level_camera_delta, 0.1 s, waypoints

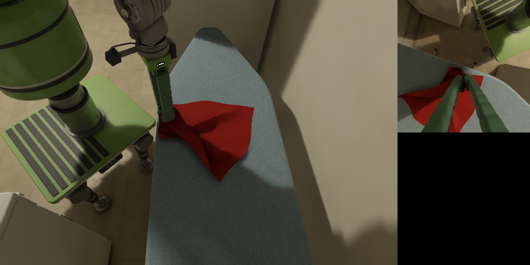R -102 539 424, 0 100 0, -48 0 88, 2. Camera 1474, -1 84 54, 100 1 0

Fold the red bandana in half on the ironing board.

R497519506500500500498
